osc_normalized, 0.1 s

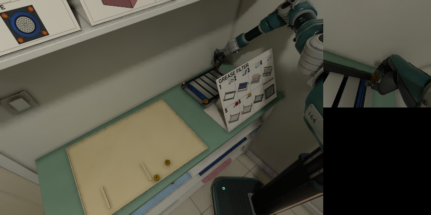R 185 -753 909, 0 -1 -100, 35 -94 1, 13, tips 16 27 124, 15 66 125, 7 44 69, -10 41 62, -22 41 56. Base. Camera 479 274 1649, 8 -65 -76, -100 -4 -7

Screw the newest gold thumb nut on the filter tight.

[0.000, 0.000, 0.000, 0.000, 0.000, 0.000, 0.64, -0.032, 0.003, -0.003, 0.037, -0.001, -0.004, 0.000, 0.000, 0.000, 0.000, 0.000, 0.000, 0.000, 0.000, 0.000, 0.000, 0.000, 0.000]
